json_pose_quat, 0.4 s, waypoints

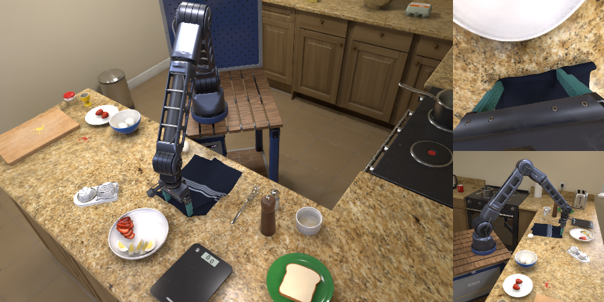R 829 -234 930, -1 0 -100, -71 -70 0, 110. Camera 1718 -61 1965, -75 2 -67, 10 99 -8
{"arm": {"position": [0.829, -0.234, 0.930], "rotation": [0.000, 0.923, -0.385, -0.004], "gripper": 0.110}}

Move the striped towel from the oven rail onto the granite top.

{"arm": {"position": [0.820, -0.229, 0.951], "rotation": [0.000, 0.899, -0.438, 0.000]}}
